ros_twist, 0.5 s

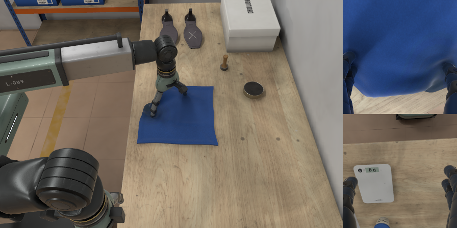R 520 -201 257, 0 0 -100, 0 100 0, 126, tips 0 -75 146, 12 74 147, -12 74 147. L 614 332 17, 0 0 -100, -70 -71 0, 126, tips 0 75 145, 12 -74 146, -12 -75 147. Camera 655 -358 829, -3 62 -79, 100 1 -3

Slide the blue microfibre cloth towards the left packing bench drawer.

right_twist: {linear: {x: 0.000, y: 0.000, z: 0.000}, angular: {x: 0.00, y: 0.00, z: 0.00}}
right_gripper: {position: 0.126}
right_thumb: {thumb_x: 0.000, thumb_y: 0.000, thumb_z: 0.000}
right_index: {index_x: 0.000, index_y: 0.000, index_z: 0.000}
right_middle: {middle_x: 0.000, middle_y: 0.000, middle_z: 0.000}
left_twist: {linear: {x: 0.028, y: -0.030, z: 0.001}, angular: {x: 0.00, y: 0.00, z: 0.00}}
left_gripper: {position: 0.126}
left_thumb: {thumb_x: 0.000, thumb_y: 0.000, thumb_z: 0.000}
left_index: {index_x: 0.000, index_y: 0.000, index_z: 0.000}
left_middle: {middle_x: 0.000, middle_y: 0.003, middle_z: 0.001}
